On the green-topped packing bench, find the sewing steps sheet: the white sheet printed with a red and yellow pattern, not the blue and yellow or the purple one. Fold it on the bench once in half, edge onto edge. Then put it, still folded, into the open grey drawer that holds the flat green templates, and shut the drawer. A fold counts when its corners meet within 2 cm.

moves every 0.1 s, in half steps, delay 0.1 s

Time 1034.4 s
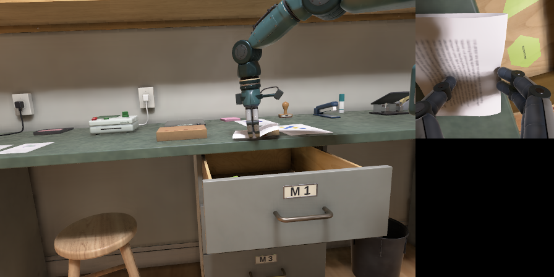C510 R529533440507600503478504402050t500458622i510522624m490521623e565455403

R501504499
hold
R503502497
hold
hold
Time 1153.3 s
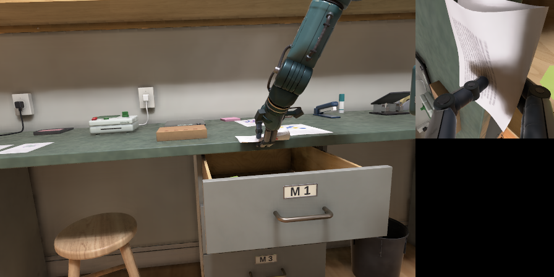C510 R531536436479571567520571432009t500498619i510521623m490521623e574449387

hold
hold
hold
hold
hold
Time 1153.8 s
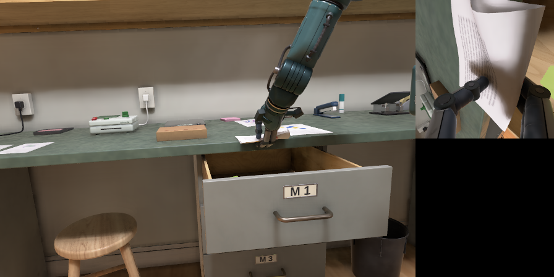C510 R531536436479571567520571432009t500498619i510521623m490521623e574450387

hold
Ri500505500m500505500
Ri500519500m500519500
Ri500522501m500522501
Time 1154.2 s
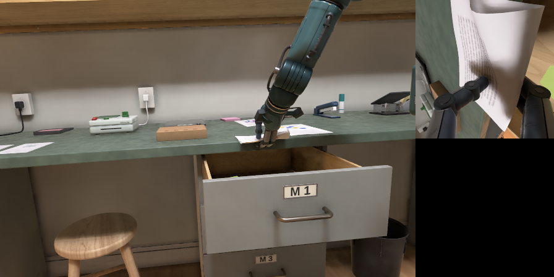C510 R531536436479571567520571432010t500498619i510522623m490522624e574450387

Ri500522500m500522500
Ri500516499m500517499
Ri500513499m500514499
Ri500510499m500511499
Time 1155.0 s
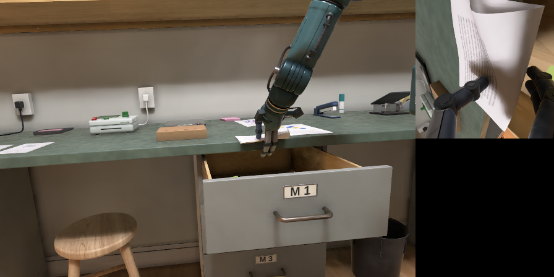C510 R531536436479571567520571432046t500498619i510557623m490559623e574450387

Ri500506499m500506498
R501502499499500499500i500506498m500506498
R501502501494500497500i500506498
R503500503487500496500i500505498m500503499
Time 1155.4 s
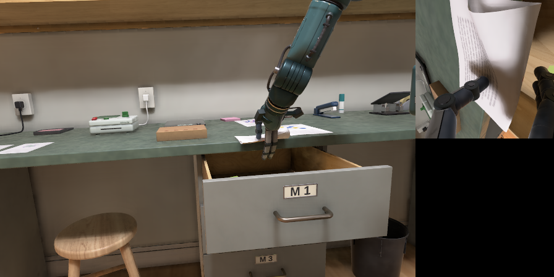C510 R531536436480571567521570432054t500498619i510565621m490567621e574449387

R501500504480500494500
R499500507475500491500
R500502508472500491500
R500502508472502491500
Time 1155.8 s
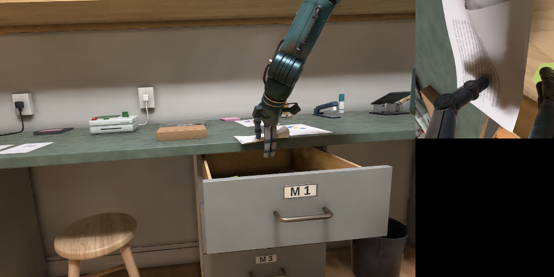C510 R531536437484583554524556421057t500498619i510570620m490570620e571443392

R499502513473502490500
R497502517475502491500
R498502521475504491500
R497502523473506493500
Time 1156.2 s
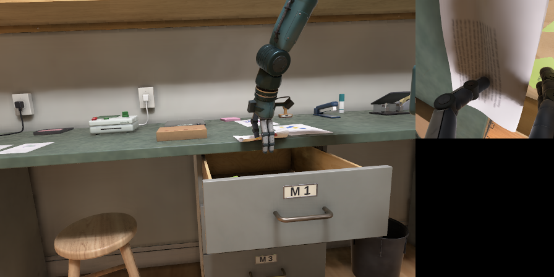C510 R530536440491593536526537411056t500499618i510570620m490570620e565441397

R496502524475504494500
R496504524475504494500
R494504523479504496500
R494504520484502496500
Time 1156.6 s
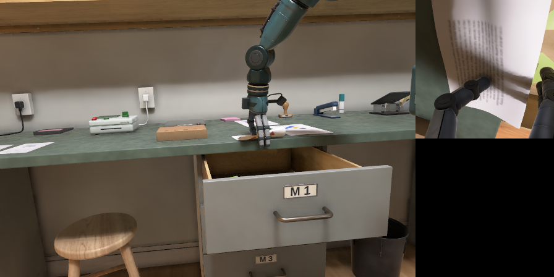C510 R529536446496598518523518405055t500500618i510570620m490570620e565449403

R497502517489502497500
R500502511493502499500
R503504506
R503504500
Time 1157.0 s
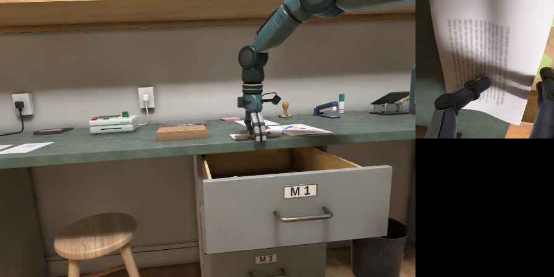C510 R528536449498599511523511403055t500500618i510570620m490570620e565454405

hold
hold
R503502500
R503498500
R504496499
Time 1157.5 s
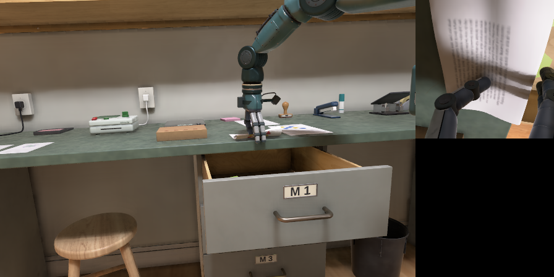C510 R528536449498599510523511403056t500500618i510570620m490570620e565454405

R503492497
R503488497
R503486494
R503484494
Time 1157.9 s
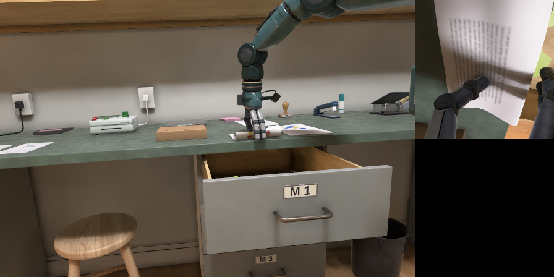C510 R528534449498599511522511403057t500498619i510570620m490570620e565453405

R503480497
R503478497
R503480497
R503480497
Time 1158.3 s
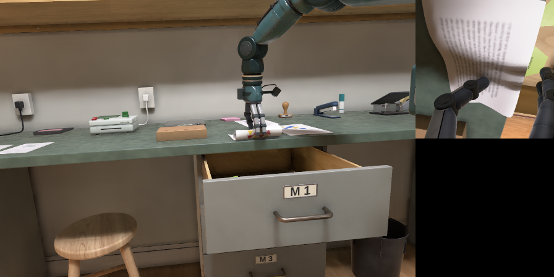C510 R528529449498599511523511403057t500498619i510570620m490570620e566450404

R503482497
R503486497
R501492499
R501496499
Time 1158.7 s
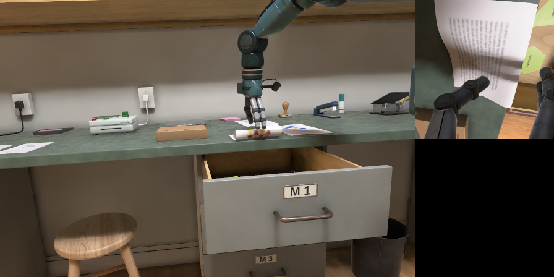C510 R528525448498599511523511403057t500498619i510570620m490570620e566448404

hold
hold
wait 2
R516494499499502507500
R534486500496502516500
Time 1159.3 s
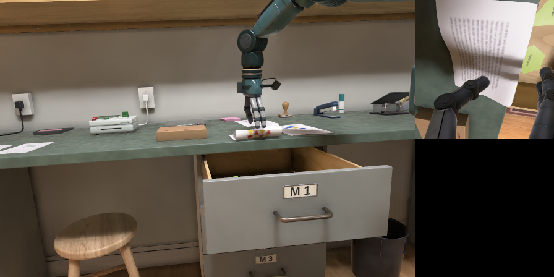C510 R528525449498599510523511403057t500498619i510570620m490570620e566448404

R551480503494502523500
R559480503494502528500
R554488503494502531500
R541496502494504531500
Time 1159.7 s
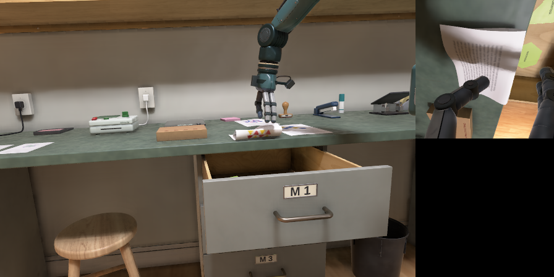C510 R537521449482598507519511402057t500498619i510570620m490570620e579438406

R534500503493504527500
R531500503496502521500
R533500499497502520500
R531502497496502521500e588560489
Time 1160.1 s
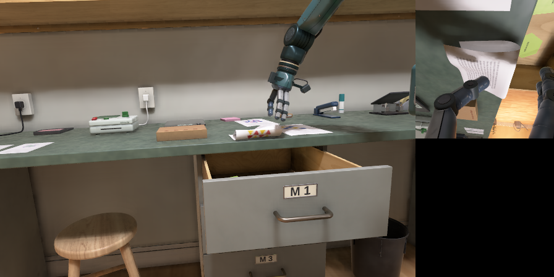C510 R544521450463593505514511402057t500498619i510570620m490570620e594437408

R534502497493502524500e591582481
R537502497493502527500
R533502499496502524500
R525502497497500517500
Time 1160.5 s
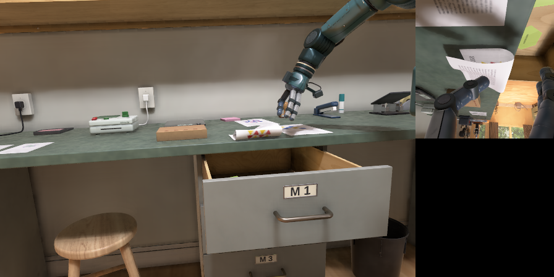C510 R551520450448585502510509401057t500498619i510570620m490570620e613453405

R516502496499500510500
R506502497499500504500
hold
hold
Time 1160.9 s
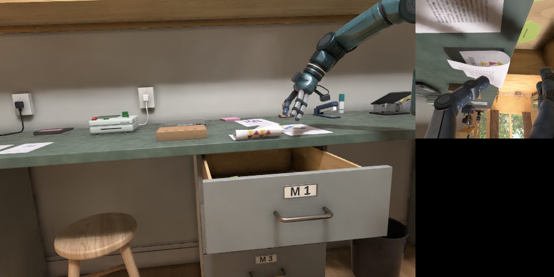C510 R555520450441581502509509401057t500498619i510570620m490570620e619462402

R490500499501500493500t500492503i500489503m500489503
R479500498500500483500i500488503m500488503
R466500500500498475500i500489503m500489503e452494514
R458500500503498469500i500492501m500492501
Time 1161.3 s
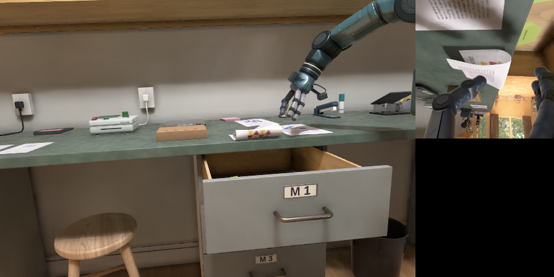C510 R552520450446584501510508401054t500493621i510562622m490562622e615461403

R455498497503498466500i500493501m500493501
R455498497503500466500i500494500
R459500498503500466500i500495500m500495500
R462500498503498466500i500495500m500495500
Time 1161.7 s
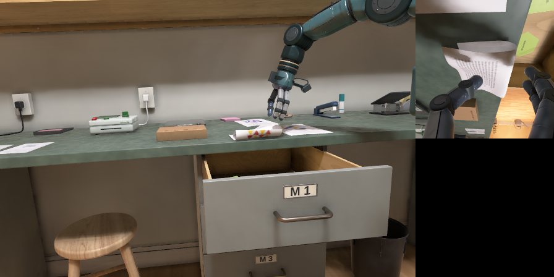C510 R543520450468595502513506401048t500490622i510553623m490553623e600460407

R460510500503498469500i500495500
R458524500503500475500i500495500m500495500
R462538498502500479500i500495500m500495500
R472546497503500483500i500495500m500495500
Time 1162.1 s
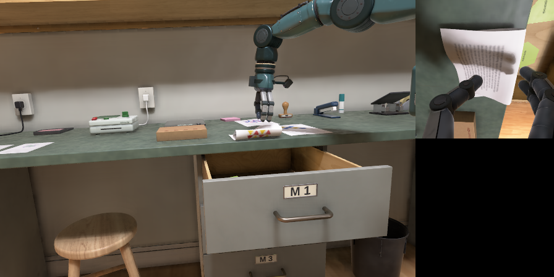C510 R534523451491600502515504401043t500490622i510547623m490548623e581462409

R484542499501500490500i500495500m500495500
R497530497i500495500m500495500
R503516497503500500500i500495500m500495500
R504506499i500495500m500495500
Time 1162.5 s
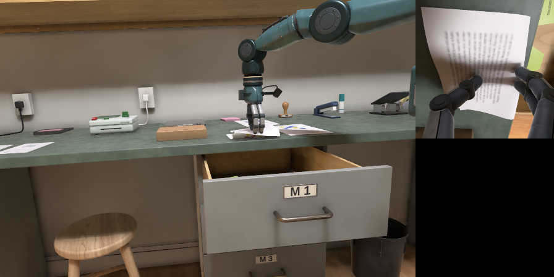C510 R530532451500600503516503401037t500490622i510541623m490542623e572468409

Ri500495500m500495500
Ri500495500m500495500
Ri500495500m500495500
Ri500495500m500495500
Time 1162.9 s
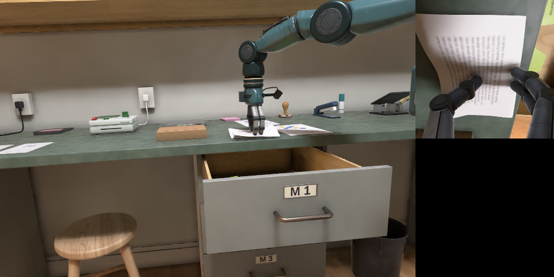C510 R530532451499600504516504401033t500490622i510537623m490538623e572468409

Ri500495500m500495500
Ri500495500m500495500
Ri500495500m500495500
Ri500495500m500495500
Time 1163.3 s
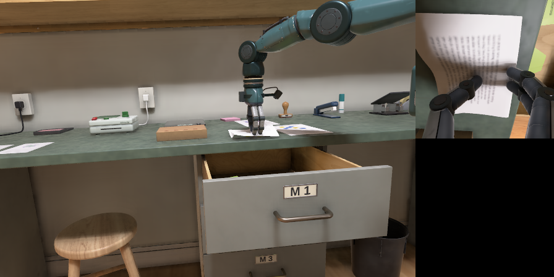C510 R530532451499600504516504401028t500490622i510531623m490532623e572468409

Ri500495500m500495500
Ri500495500m500495500
Ri500495500m500495500
Ri500495500m500495500
